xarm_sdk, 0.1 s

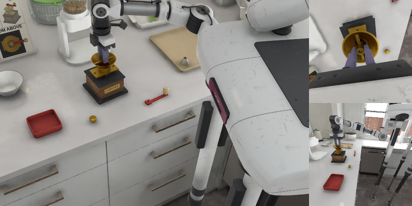R 622 435 169, 0 0 -100, -90 -43 0, 22. Camera -622 502 1116, 71 -16 -69, -18 -98 5
arm.set_servo_cartesian([622.2, 435.4, 169.1, 179.9, -0.2, -64.8])
arm.set_gripper_position(166)

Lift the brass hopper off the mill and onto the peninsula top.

arm.set_servo_cartesian([620.3, 434.1, 210.1, 179.9, -0.3, -64.8])
arm.set_gripper_position(2)
